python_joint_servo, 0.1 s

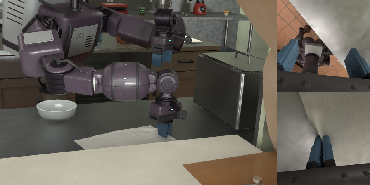R joints 68 57 -43 72 -107 93 -128, 740 -369 13, 0 0 -100, -47 -88 0, 3. L joints 89 27 -46 97 78 -115 82, 586 -36 174, 0 0 -100, 0 -100 0, 94. Torso joints 187. Camera 1205 -1596 521, -40 87 -28, 90 43 4
right.servo_j([1.186, 1.000, -0.753, 1.261, -1.871, 1.622, -2.235])
right.gripper.move(0.003)
left.servo_j([1.547, 0.464, -0.801, 1.699, 1.363, -2.013, 1.432])
left.gripper.move(0.094)
torso.move(0.187)

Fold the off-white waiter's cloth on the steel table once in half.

right.servo_j([1.142, 1.033, -0.701, 1.296, -1.822, 1.571, -2.252])
right.gripper.move(0.004)
left.servo_j([1.549, 0.463, -0.801, 1.700, 1.364, -2.014, 1.434])
